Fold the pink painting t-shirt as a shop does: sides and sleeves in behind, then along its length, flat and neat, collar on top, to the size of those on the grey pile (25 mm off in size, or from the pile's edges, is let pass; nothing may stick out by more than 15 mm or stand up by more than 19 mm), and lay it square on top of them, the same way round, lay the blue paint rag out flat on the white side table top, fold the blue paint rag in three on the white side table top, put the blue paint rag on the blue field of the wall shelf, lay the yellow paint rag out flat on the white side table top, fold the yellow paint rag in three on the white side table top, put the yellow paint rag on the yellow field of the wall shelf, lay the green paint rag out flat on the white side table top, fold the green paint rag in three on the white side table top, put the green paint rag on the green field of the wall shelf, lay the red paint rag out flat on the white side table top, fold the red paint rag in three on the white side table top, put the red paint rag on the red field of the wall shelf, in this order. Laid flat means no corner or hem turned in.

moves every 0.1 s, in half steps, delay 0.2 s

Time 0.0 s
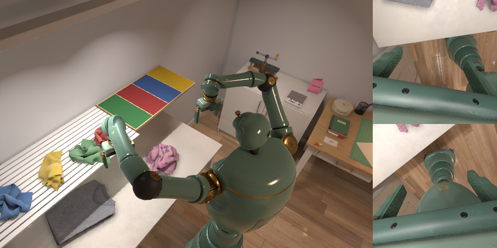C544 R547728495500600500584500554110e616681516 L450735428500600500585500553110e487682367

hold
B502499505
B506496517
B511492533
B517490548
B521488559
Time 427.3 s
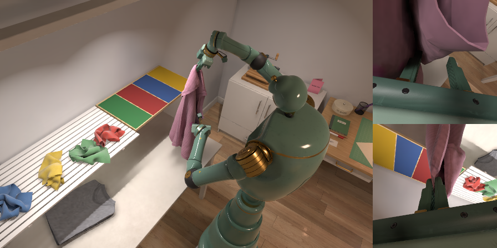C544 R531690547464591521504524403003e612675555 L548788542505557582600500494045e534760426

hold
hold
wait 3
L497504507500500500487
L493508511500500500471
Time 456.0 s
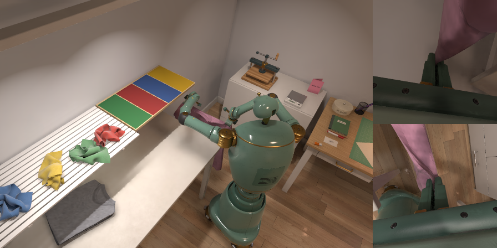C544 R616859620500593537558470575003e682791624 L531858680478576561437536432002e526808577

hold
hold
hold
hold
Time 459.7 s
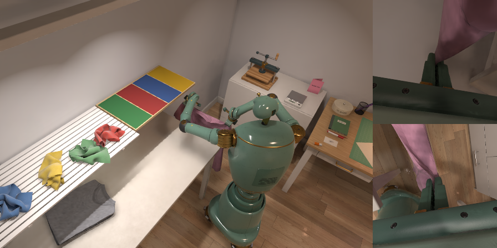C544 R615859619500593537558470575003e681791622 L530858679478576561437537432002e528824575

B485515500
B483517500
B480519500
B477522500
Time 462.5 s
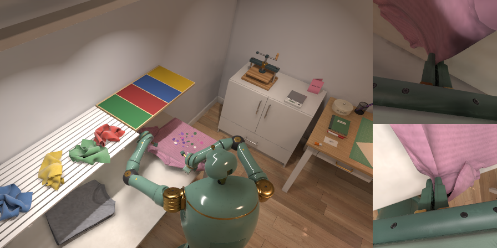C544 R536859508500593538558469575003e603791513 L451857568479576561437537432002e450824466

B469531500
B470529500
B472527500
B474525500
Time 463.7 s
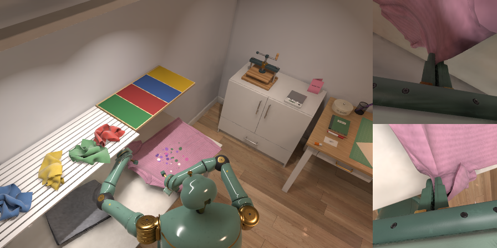C544 R509859470500593538558469575003e576791474 L424857530479576561437537432002e422824427

B496504500
B498502500
hold
hold
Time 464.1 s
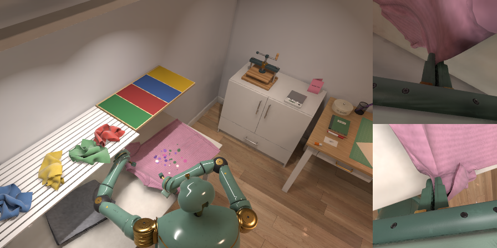C544 R507859467500593538558469575003e573791471 L422857527479576561437537432002e420824423

hold
hold
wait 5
R498500497502500499500 L496500493502500499500
R497502495502498496500 L490502487502500496500
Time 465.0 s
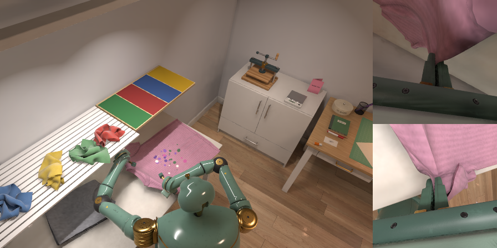C544 R507859467500593537558470575003e573791470 L422858527479576561437537432002e419824423

R493502493503496493500 L483504477505498492500
R492504491505496492500 L479504473505498490500
R490504492507494493500 L475504471504498488500
R490504492509494492500 L475506471504498488500
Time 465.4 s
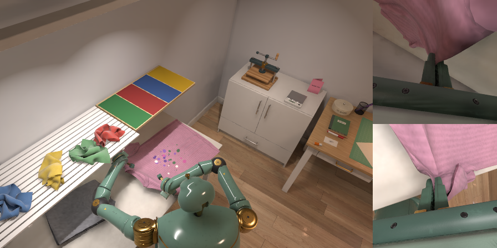C544 R506860466502592539556466576003e570791469 L419858524481575563439541432002e417824420

R490504492506494491500 L475506471505498490500
R491506489505496492500 L473504472505498490500
R489508486505496492500 L475506471504498491500
R485508483504496495500 L476506473503498493500
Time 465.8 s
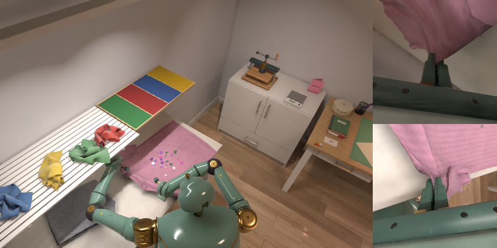C544 R504861465506590544550459576003e565790467 L414860518486575565444548433002e412824412

R483508480502498496500 L476508473
R482508478 L476508473
R478508476 L475510471
R480510475 L476510473
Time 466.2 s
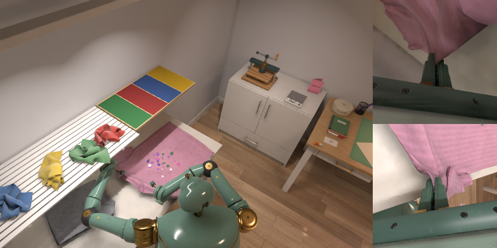C544 R500863461509588546547455576003e559791463 L408862512489574566446552433002e409823404

R485508479 L480506479
R490506487 L486504485
R496502493
hold
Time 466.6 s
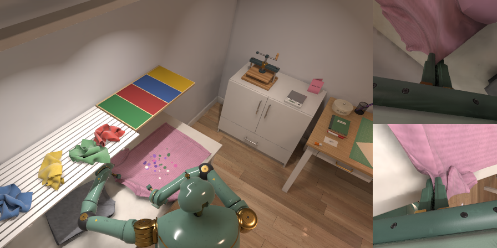C544 R496865457509588546547455576003e553792459 L403864507489574566446552433002e407822398

L500498500
hold
R501500497
hold
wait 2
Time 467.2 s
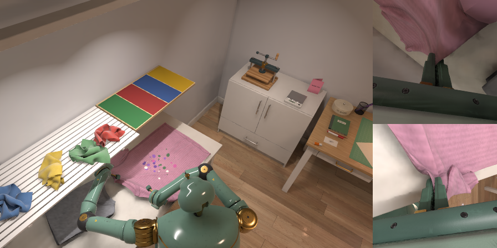C544 R496865456509588546547456576003e552792459 L403864506489574566446551433002e407822398

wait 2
R500500500 L499500498
R498508497498500501500 L498508497
R497518492498500504500 L497516495
R494530490498498504500e500532504 L494528494
R493538488496498505505e501548506 L493536493499500498515
R492538486494498506500 L493536493499500498505
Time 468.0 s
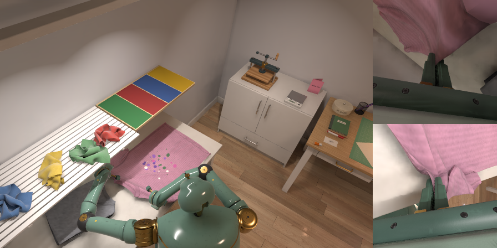C544 R495867455507589545548457577003e552794460 L403866506489574566447552433002e407822397

R490528487496500505516e502542499 L493528493500500500511
R490514487e498536497 L495516489
R489502486498500501503 L494504487500500500511
R486496481496498505500e499514498 L492498479498498501500
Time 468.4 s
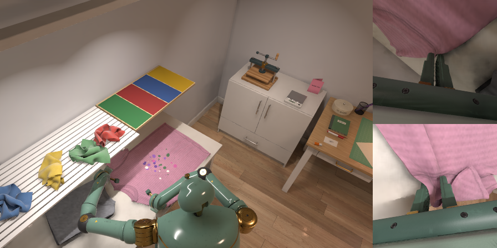C544 R493876453504591542548461579021e552805460 L401874504489575566447551433022e407824396

R480494475493496511500 L488492472496498505500
R478492469490498514500 L488488470496498505500
R478488472490498514506 L489486471496498505506
R481476481491498512500 L496480479494498506500
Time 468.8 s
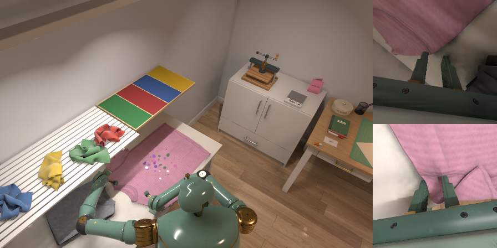C544 R490875449500592539549466580024e552808460 L399874500488575565447550432024e406822393

R486464492495498510505 L506472487493498507506
R492450505495498508500 L516460495494496509500
R496438512497498507506 L519450500495496508505
R500434514499498506500 L523448502494496506500
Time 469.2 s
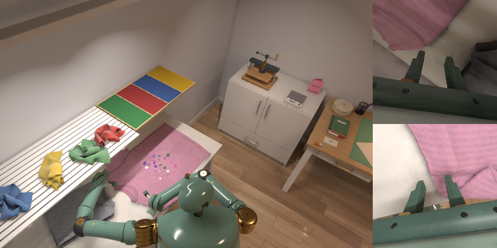C544 R485870445491594533550475583035e553807460 L398870496483577561446545429036e404819390

R500436514 L523450502493498507503
R499450510499500503500 L521460503495498508500
R498466508499500503500 L514474503496498505500
R499482503 L506486501
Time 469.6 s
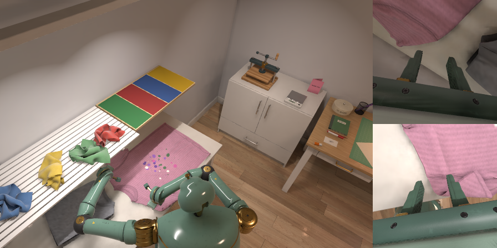C544 R485857448487594532550479584041e556799463 L403859496477579557445538426044e405817393

R500494500500500500505
hold
hold
hold
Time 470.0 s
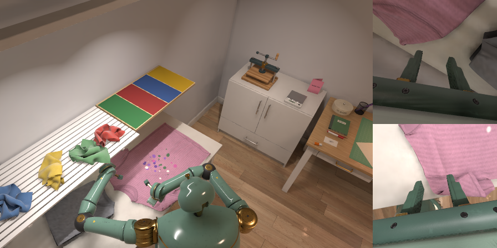C544 R484852449486594531550480584046e557796463 L404855497475579556445536424044e405817395

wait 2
R502498499500500500503 B501498502
B504496505
R501498502500500500494 B506494508
B507491510
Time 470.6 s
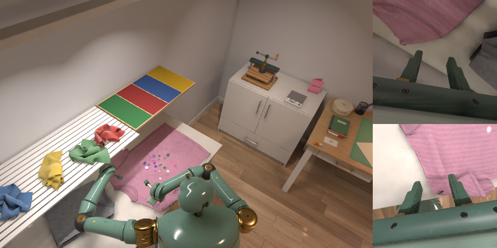C544 R484852449486594531550480584049e557796463 L404855496475579556445536424044e405817395

B509489513
B511487515
R502500499 B512486517
B514484520
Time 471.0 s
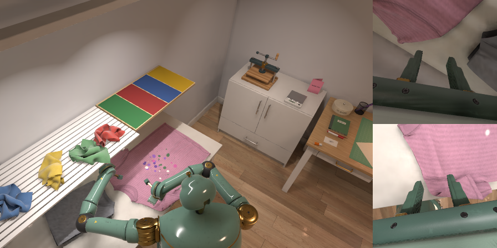C544 R485852451485594531547480586043e557796467 L403855496473579555448536423044e407817394

B516481522
B518480524
B519479526
B520477528
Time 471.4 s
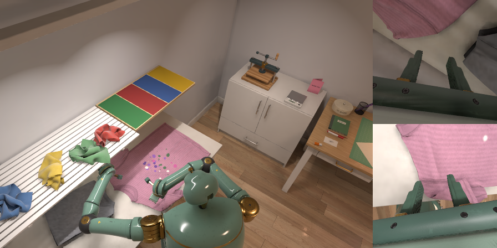C544 R486852454483594530542480588043e557796475 L402855494470579553452536420044e412817393

B521475529
B523474530
B524474532
B525472534
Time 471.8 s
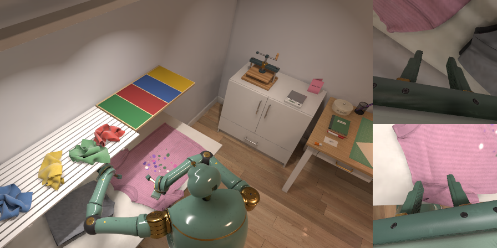C544 R487852460480594528534480592043e555796489 L399855492465579550460536416044e419817393

B525471535
B526471535
B526471535
B527470536
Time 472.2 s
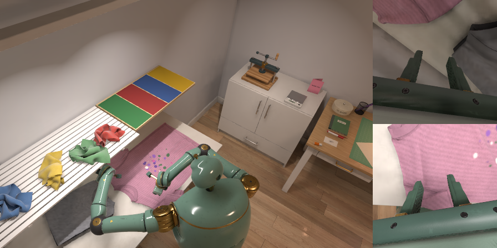C544 R487852467477594526524480595043e552796503 L397855489460579546469536412044e427817392

B527470536
B527470536
B526470536
B527470537
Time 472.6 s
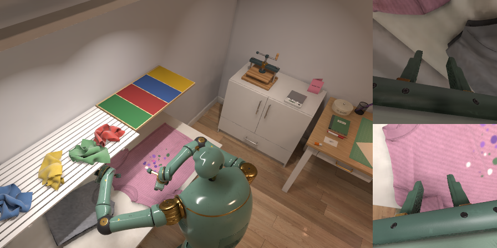C544 R487852473475594524515480597043e548796514 L394855487456579542478536409044e433817393

B527471535
B526471534
B524472533
B524473533
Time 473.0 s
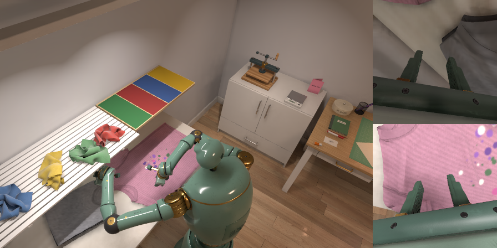C544 R485852481472594520503480598043e541796530 L392855483451579536489536407044e443817395

B523474531
B522475530
B521476529
B519478526
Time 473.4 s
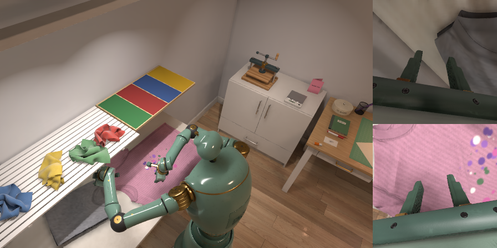C544 R483852487470594517493480598043e534796541 L390856480448579531498536407044e450817397

B518479525
B517481523
B515483521
B513485518
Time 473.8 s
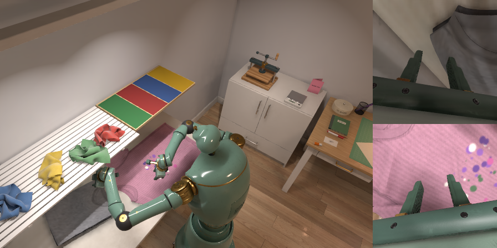C544 R482852491469594515486480597043e529796547 L390855477445579528505536407044e454817399

B512486516
B510488514
B508491511
B506493509
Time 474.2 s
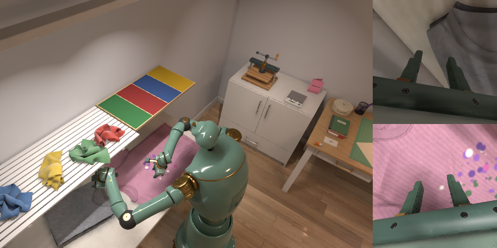C544 R480852494468594514480480596043e524796553 L389855475444579524510536407044e458817401

B504495506
B503497503
hold
hold
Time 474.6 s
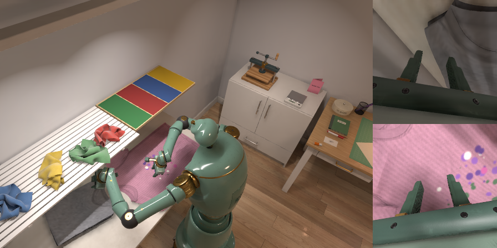C544 R480852495468594513478480595043e522796556 L389855474443579523513536407044e460817401

hold
hold
hold
hold
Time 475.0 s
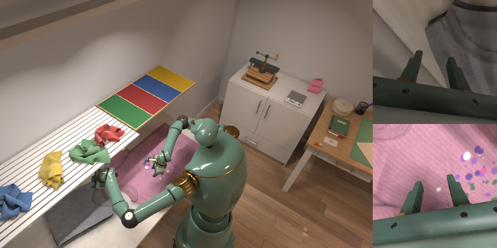C544 R480852496468594513478480595043e522796556 L389855474443579523513536408044e460817402

R503500517 L503500508498500501500
R504500537498500501505 L504500521497502502500
R505502561497502502500 L506500536497504502500
R505504580495502503500 L507500545494504501500
R506506588496502505500 L508502551492504503500
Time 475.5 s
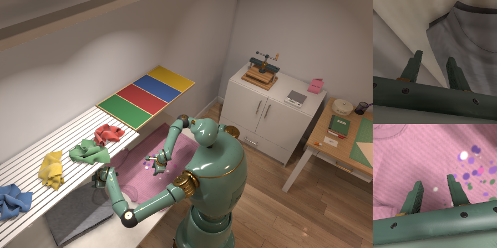C544 R480852501467594512478480596048e524797564 L389856478443579522512535407044e458819405

R508506589496504505500e541522581 L508504551492504503504
R510506588497504502500 L507504550492504503500
R508506589497502502503 L508502551493504504497
R507508587496502505500 L508500551495504503500
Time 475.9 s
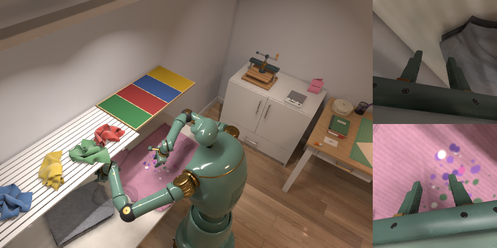C544 R481853520464593509481483597048e533801582 L391857488442579519508529405048e454822415

R508508589496502505497 L509500549494504501500
R508506589497502502500 L508502547492504503500
R508506589497504502500 L507504550493504504500
R507508587496504505500e566532549 L507504550493502504500
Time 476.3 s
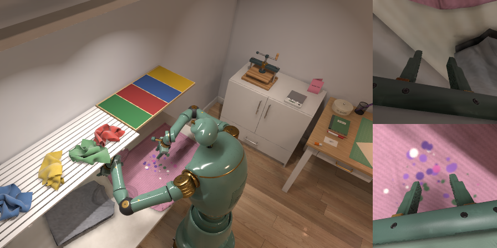C544 R483855540462592506482486597048e546806597 L392857499442579517505525403045e452824425

R506508588496502505500 L508502551492504503505
R507508587495502503500 L508502551492504503500
R506506586496502505500 L507502550495504503497
R505504584498502504505 L509504549495504503500
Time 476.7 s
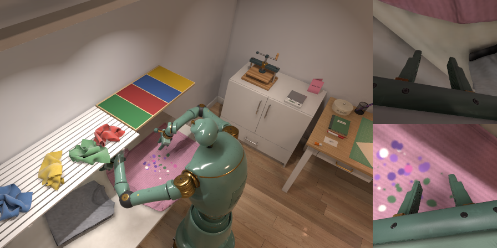C544 R484857559460591504484489598048e561812607 L394858511440579514502519402050e451826437

R507504587498504504503 L510504550492504503500
R507506590495504503500 L510502550492504503500
R506506588496502505500 L509502549495504503500
R506506586496502505500 L506502548495504503500
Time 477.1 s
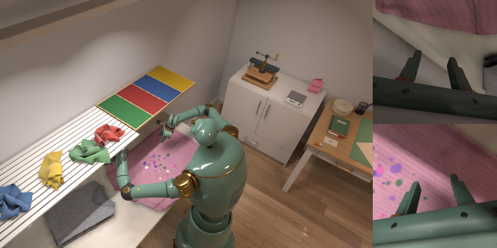C544 R485858579457590502487492599051e574815612 L395859522439579512498514401047e451827449

R508504585496502505500 L507502550493504504505
R510506588496504505500 L508502551492504503500
R510508588496504505505 L507502550492504503500
R509506586 L506500548495504503500
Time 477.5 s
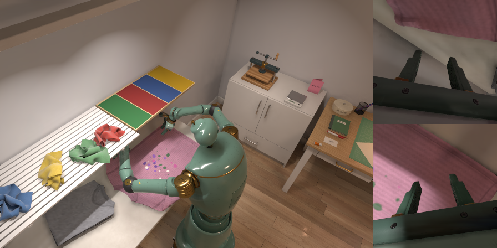C544 R486860595455589499488495599051e581817614 L396860531438578510496509401051e452826457

R507502587498502504500 L508500547495504503500
R508504589496504505500 L509500549493504504500
R508504585496504505500 L509500549492504503503
R506502567497502502500 L505500539494504501500
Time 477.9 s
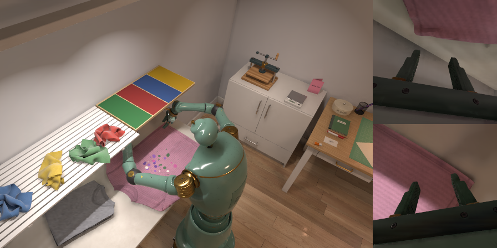C544 R488861615452588498490497599056e586818615 L398861542437577508493504400052e455825470

R502500546498502501503 L503498527497502502495
R501500521 L503500512
R501500506501500502495
hold
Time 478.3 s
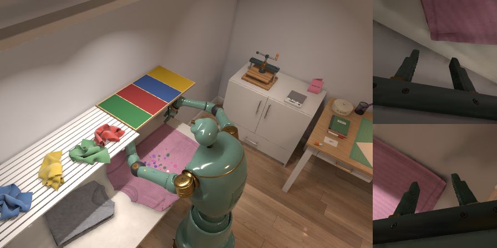C544 R489862630450587496492500600059e586818614 L399861551436577505490499400050e460822480

hold
hold
hold
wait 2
R499498498
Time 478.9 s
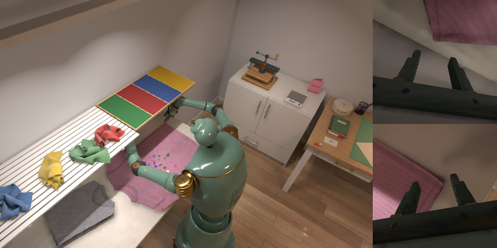C544 R489862631450586496492500600054e587819614 L399861552436577505490499400050e460822481

hold
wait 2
R500526504500500500496 L495524503500502500500
R501550509 L490548506
R503554508 L491554508
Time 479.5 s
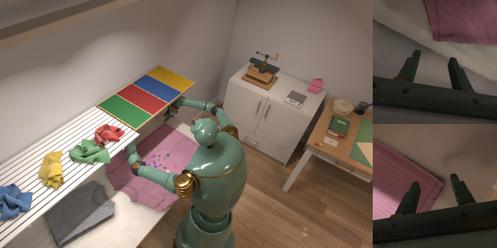C544 R489862631450586496492500600054e586819614 L399861552436577505490499400050e460822481

R503544505500502500500 L495542503
R501534502 L500532500503500501500
R500524500 L499524498
R500514500 L500514500
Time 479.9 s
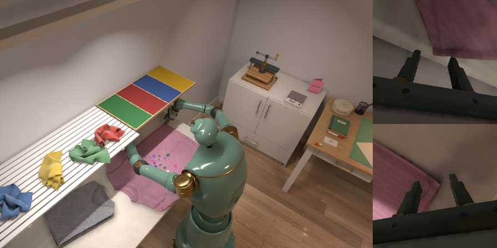C544 R489873632450587496492500600050e586823613 L397872553436577506490499401050e463825484

hold
R502498499
hold
hold
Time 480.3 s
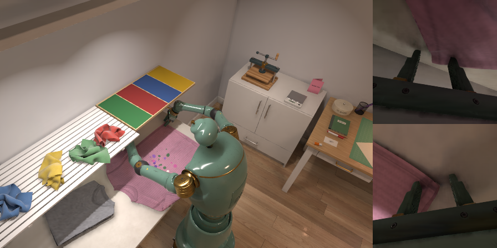C544 R489877632450587496492500600050e585825613 L397875553436577507490500401050e464826484

R500500500 L499500498
L499502498
R499502498 L500502500
R499502498 L500502500
R499502498 L498502501
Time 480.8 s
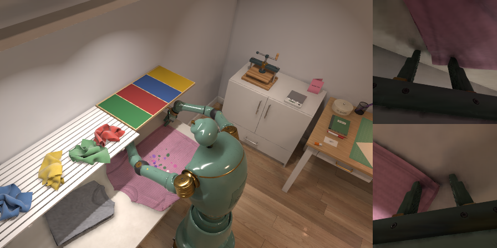C544 R489877632450587496492500600050e585825612 L397876553436577506490500401050e464826485

hold
L497502499
R499502498
R500502496 L499502494
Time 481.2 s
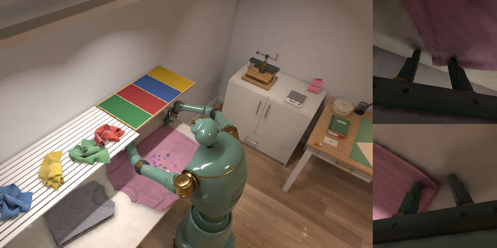C544 R489877632450586496492500600050e585825612 L396876553436576507490500401050e464826485

R499502491500500500490 L498502489500500500490
R500502488 L499502487
R501502490500500500489 L500502488500500500482
R503502489 L498502489
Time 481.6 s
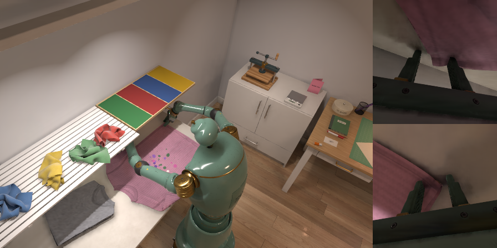C544 R489877631450586496492500600040e585825612 L396876552436576506490499401040e463826484

R503502489500500500490 L498502489501500497490
R500502488 L499502487
R500504488502500499490 L499502487500500500490
R502504487 L497504488
